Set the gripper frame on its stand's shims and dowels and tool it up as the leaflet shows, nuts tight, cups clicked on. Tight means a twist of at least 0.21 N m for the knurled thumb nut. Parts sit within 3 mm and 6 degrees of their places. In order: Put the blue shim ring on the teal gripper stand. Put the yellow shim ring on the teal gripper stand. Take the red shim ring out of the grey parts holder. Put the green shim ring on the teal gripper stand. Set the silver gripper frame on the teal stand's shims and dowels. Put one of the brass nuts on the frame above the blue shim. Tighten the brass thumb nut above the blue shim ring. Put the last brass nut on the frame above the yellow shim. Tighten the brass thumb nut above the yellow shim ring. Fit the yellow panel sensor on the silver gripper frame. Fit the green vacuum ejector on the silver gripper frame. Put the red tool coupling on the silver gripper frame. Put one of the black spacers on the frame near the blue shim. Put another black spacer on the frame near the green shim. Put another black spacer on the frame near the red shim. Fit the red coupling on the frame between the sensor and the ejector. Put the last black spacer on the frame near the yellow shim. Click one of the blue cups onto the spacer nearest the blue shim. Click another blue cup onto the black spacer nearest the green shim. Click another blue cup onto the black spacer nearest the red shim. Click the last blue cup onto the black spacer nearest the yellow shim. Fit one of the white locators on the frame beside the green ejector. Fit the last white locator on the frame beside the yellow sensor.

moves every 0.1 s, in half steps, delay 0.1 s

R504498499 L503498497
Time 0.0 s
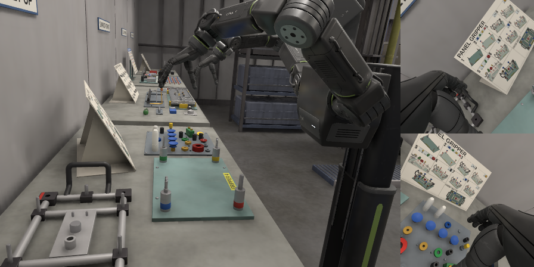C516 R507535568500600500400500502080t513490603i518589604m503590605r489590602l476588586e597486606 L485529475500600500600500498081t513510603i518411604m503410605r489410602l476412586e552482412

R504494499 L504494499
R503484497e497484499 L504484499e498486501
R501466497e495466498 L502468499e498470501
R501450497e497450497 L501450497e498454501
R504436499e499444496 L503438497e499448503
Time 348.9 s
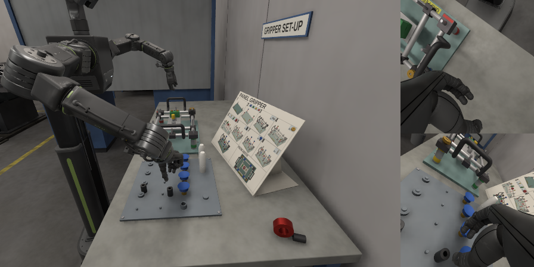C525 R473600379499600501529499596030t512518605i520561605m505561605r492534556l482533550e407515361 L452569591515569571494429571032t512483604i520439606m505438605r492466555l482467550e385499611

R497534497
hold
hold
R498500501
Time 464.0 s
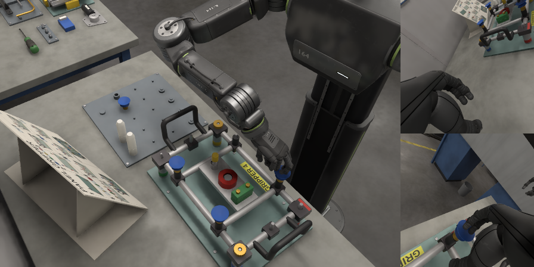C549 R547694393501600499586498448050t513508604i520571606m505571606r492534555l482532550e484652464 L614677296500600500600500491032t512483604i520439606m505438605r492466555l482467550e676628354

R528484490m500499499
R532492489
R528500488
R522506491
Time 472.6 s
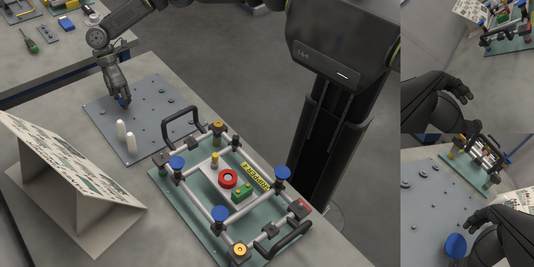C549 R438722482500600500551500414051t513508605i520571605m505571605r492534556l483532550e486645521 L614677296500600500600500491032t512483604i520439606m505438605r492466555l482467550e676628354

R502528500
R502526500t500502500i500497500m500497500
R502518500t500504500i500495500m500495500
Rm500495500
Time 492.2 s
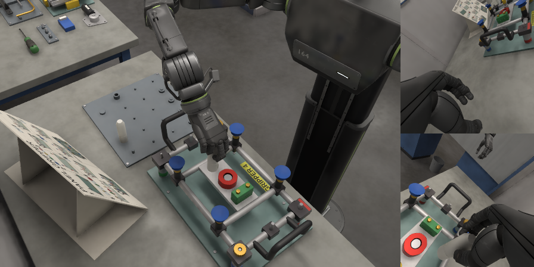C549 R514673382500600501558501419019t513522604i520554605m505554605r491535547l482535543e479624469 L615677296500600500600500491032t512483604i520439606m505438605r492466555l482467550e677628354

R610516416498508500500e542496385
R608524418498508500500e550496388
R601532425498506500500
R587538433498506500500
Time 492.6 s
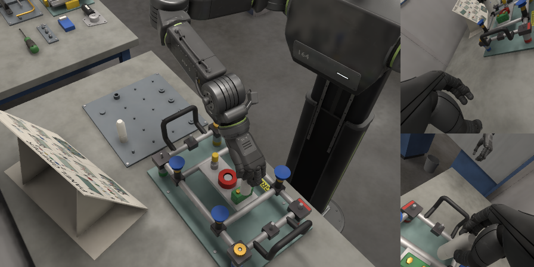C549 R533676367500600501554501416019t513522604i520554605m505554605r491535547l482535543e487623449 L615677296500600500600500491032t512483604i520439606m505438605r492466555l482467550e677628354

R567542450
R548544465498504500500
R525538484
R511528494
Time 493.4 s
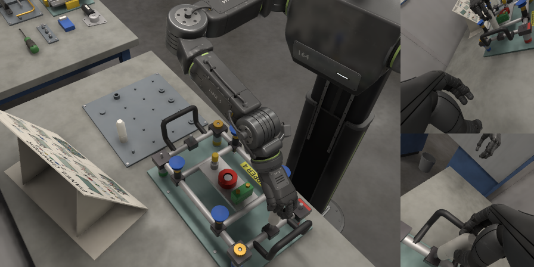C549 R546686358500600501552500414019t513522604i520554605m505554605r491535547l482535543e493628439 L615677296500600500600500491032t512483604i520439606m505438605r492466555l482467550e677628354

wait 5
R499498504
hold
Rt500512497r500501500
hold
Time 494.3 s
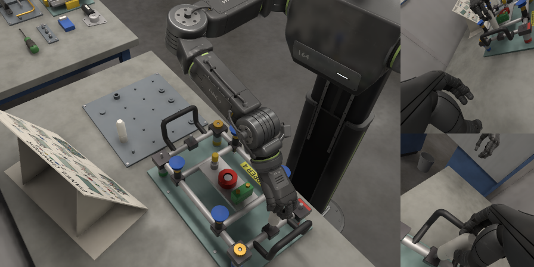C549 R545686358500600500551500414019t513522604i520554605m505554605r491535547l482535543e493628439 L615677296500600500600500491032t512483604i520439606m505438605r492466555l482467550e677628354

hold
R501504504500500502500
R503510505
R505514505
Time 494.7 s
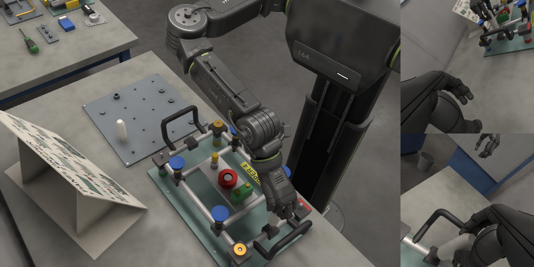C549 R546687358499600500551500414019t512522604i520554605m505554605r491536547l482535543e493628439 L615677296500600500600500491032t512483604i520439606m505438605r492466555l482467550e677628354

R503516505500500502500
R501516504
R501520504e505508495
R500524502e505508495
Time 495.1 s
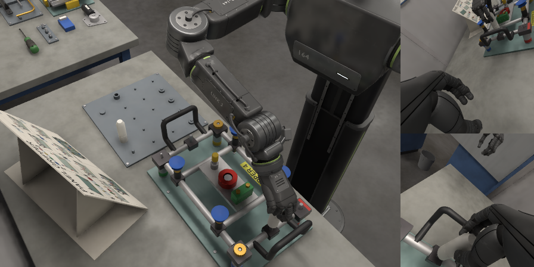C549 R546690358499600500551501414019t512522604i520554605m505554605r491536547l482535543e494629439 L615677296500600500600500491032t512483604i520439606m505438605r492466555l482467550e677628354

R500530502
R500528502
R501520504
R501512504
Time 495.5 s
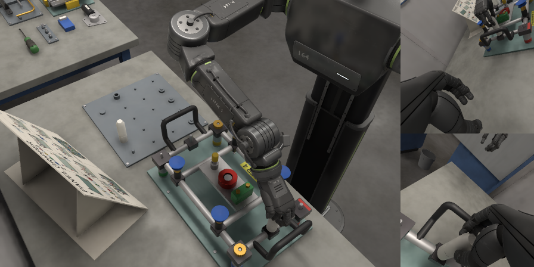C549 R546695358499600500551501414019t512522604i520554605m505554605r491536547l482535543e494631438 L615677296500600500600500491032t512483604i520439606m505438605r492466555l482467550e677628354

hold
R499500504
hold
hold
Rt500506499i499497499m500497499
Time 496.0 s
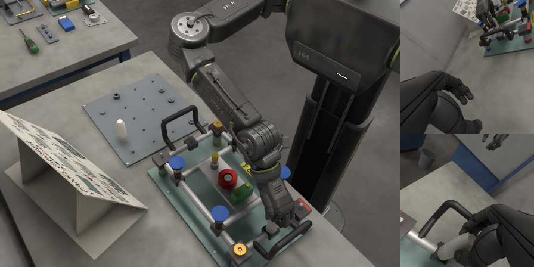C549 R546696358499600500551501414019t512522604i520554605m505554605r491536547l482535543e495632438 L615677296500600500600500491032t512483604i520439606m505438605r492466555l482467550e677628354

Rt499500500i500499500m500499500
Rt500499500i500501500m500501500
Rt500499500i500502500m500502500
Rt500499500i500503500m500503500
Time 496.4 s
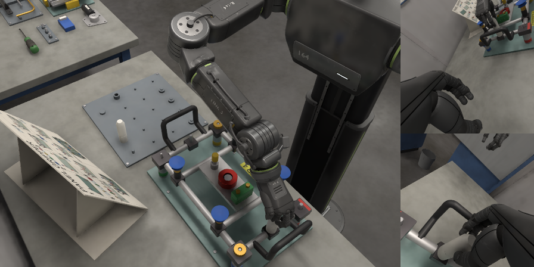C549 R546696358499600500551501414022t512520604i520554605m505555605r491536547l482535543e494632438 L615677296500600500600500491032t512483604i520439606m505438605r492466555l482467550e677628354

Rt500498500i500503500m500503500
Rt500494500i500508500m500507500r500500501l500499502
Rt501496500r500497503l500498503
Rm500505500r500498505l501498505
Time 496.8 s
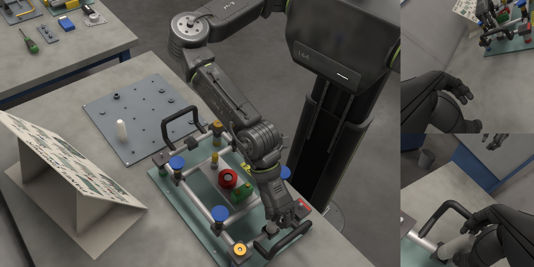C549 R546696358499600500551501414031t512516604i520560605m505560605r491536548l482535544e494632438 L615677296500600500600500491032t512483604i520439606m505438605r492466555l482467550e677628354

Rr500499503l500500503
R501492504r500500502l500500503
R501482504r500500502
R499468504
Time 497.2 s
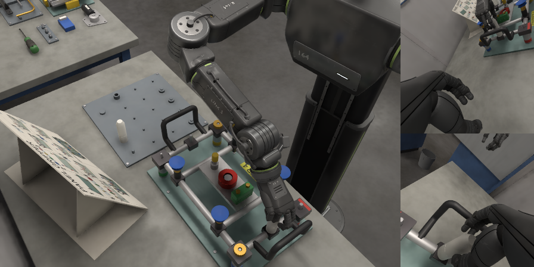C549 R546695358499600500551501414036t513515604i520564605m505564605r491534552l481533548e494632438 L615677296500600500600500491032t512483604i520439606m505438605r492466555l482467550e677628354

R497454506r500500502l501500501
R485448516r500500502
R467448531
R443458552l500500501e461474555
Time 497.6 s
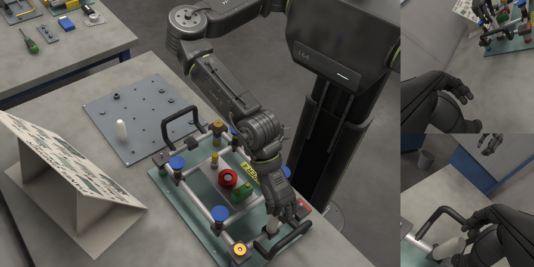C549 R545688359499600500551501414036t513515604i520564605m505564605r492534554l482533549e493628439 L615677296500600500600500491032t512483604i520439606m505438605r492466555l482467550e677628354

R422466569r500500501e452476575
R407478581
R399486588
R397492591
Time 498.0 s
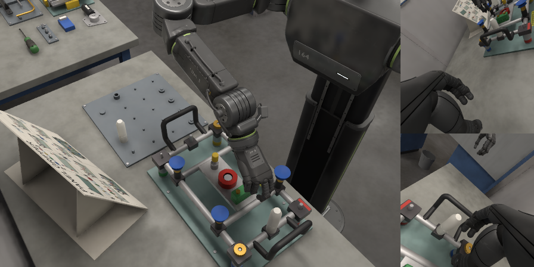C549 R529682372498600499551500414036t513515604i520564605m505564605r492534556l482533550e483624457 L614677296500600500600500491032t512483604i520439606m505438605r492466555l482467550e677628354

R397496591
R394500593e473506611
R394504593e479510610
R394508593e487512607
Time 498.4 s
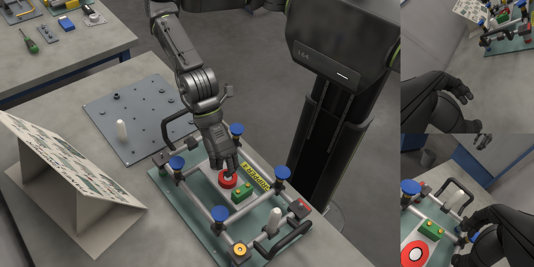C549 R513682386499600499551500414036t513515604i520564605m505564605r492534556l482533550e478626472 L615677296500600500600500491032t512483604i520439606m505438605r492466555l482467550e677628354

R394512593e494514602
R394514593502500498500e499512595
R395514591
R395516591
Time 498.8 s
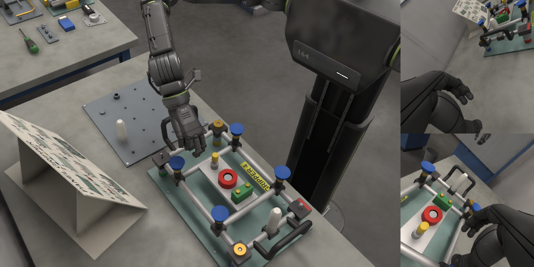C549 R495684401499600500551500414036t513515604i520564605m505564605r492534556l482533550e476627491 L615677296500600500600500491032t512483604i520439606m505438605r492466555l482467550e677628354

R395518591
R395522591
R395522591
R397526591e512506542
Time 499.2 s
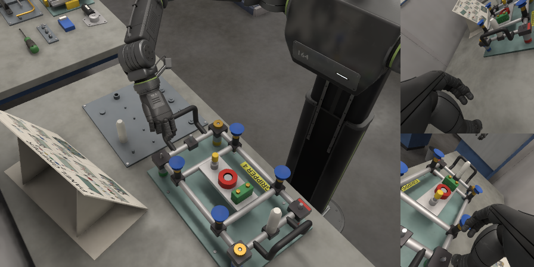C549 R474687418500600500551500414036t513515604i520564605m505564605r492534556l482533550e479631508 L615677296500600500600500491032t512483604i520439606m505438605r492466555l482467550e677628354

R397530589500500500500
R399534590
R399538588
R406542583
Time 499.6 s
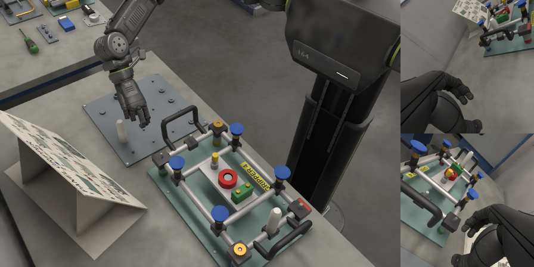C549 R456693433500600499551499414036t513515604i520564605m505564605r492534556l482533550e481633513 L615677296500600500600500491032t512483604i520439606m505438605r492466555l482467550e676628354

R416546574
R432550560
R451550543
R472544526
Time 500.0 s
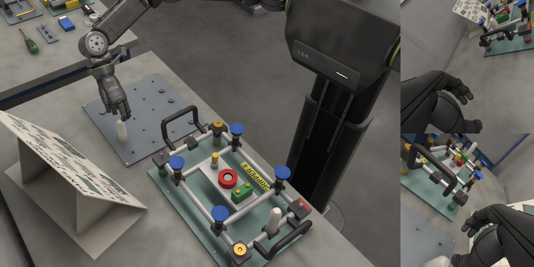C549 R444700443500600499551499414036t513515604i520564605m505564605r492534556l482533550e481636512 L614677296500600500600500491032t512483604i520439606m505438605r492466555l482467550e676628354

R488534514e495508483
R497520506
hold
hold
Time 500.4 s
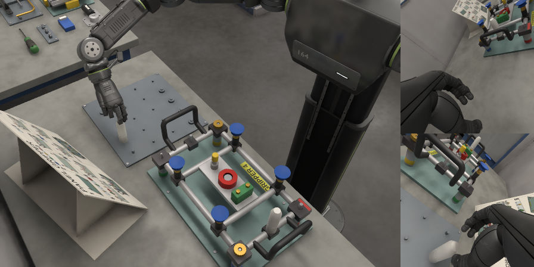C549 R441706446500600500551500414036t513515604i520564605m505564605r492534556l482533550e480638510 L614677296500600500600500491032t512483604i520439606m505438605r492466555l482467550e676628354

R500500502500500500500
hold
hold
R502498500
R502502500
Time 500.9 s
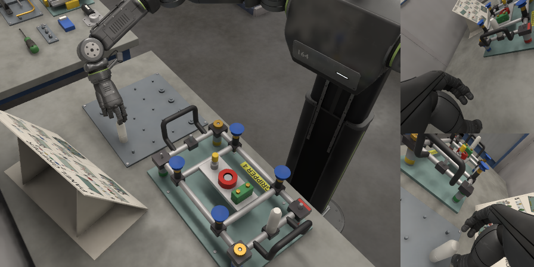C549 R441706446500600500551500414036t513515604i520564605m505564605r492534556l482533550e480638509 L614677296500600500600500491032t512483604i520439606m505438605r492466555l482467550e676628354

R502512502
R502522502
R502530502
R502532502
